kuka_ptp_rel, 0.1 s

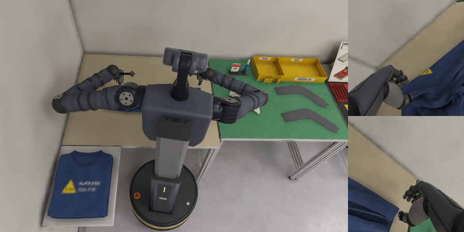R joints 58 44 -77 117 29 -73 66, 524 -120 135, 6 1 -100, 99 16 6, 34, tips 15 23 124, 21 71 125, 4 71 125, -13 72 122, -28 74 109. L joints -34 72 20 135 43 -66 49, 386 369 150, -6 -1 -100, -99 -13 6, 26, tips 15 -26 124, 21 -68 125, 4 -67 125, -12 -68 122, -27 -70 110. Torso joints 770. Base. Camera -618 9 1338, 57 0 -82, 12 -99 9

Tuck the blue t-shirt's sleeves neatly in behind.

R: PTP_REL {A1 -0.49, A2 -0.03, A3 -0.27, A4 -0.60, A5 -0.28, A6 0.55, A7 -0.16}
R: GRIP(35.3)
R: SET_middle({middle_x 0.0, middle_y 0.9, middle_z 0.0})
R: SET_little({little_x 0.0, little_y 1.2, little_z 0.0})
L: PTP_REL {A1 0.26, A2 1.08, A3 -2.21, A4 0.29, A5 -0.32, A6 0.27, A7 1.03}
L: GRIP(32.2)
L: SET_thumb({thumb_x 0.0, thumb_y 1.2, thumb_z 0.0})
L: SET_index({index_x 0.0, index_y -1.0, index_z 0.0})
L: SET_middle({middle_x 0.0, middle_y -1.2, middle_z 0.0})
L: SET_ring({ring_x 0.0, ring_y -1.0, ring_z 0.0})
L: SET_little({little_x 0.0, little_y -1.1, little_z 0.0})
